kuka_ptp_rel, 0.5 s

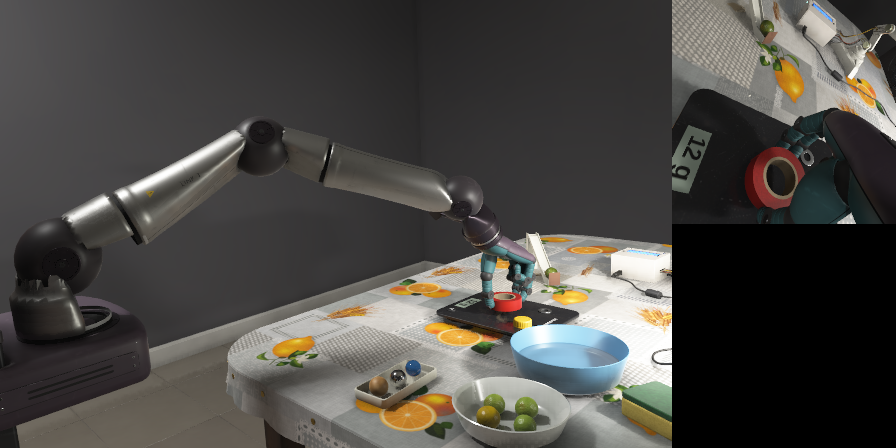R joints 13 67 -35 48 -121 -40 139, 748 -300 797, 1 0 -100, 97 -24 1, 55, tips 15 10 124, 24 80 126, 6 81 125, -10 43 56, -22 42 51. Torso joints 561. Camera -173 -883 1151, 65 74 -18, 74 -67 -6

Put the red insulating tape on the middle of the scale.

PTP_REL {A1 -0.18, A2 0.26, A3 -0.39, A4 -0.15, A5 -0.03, A6 0.06, A7 0.75}
GRIP(40.6)
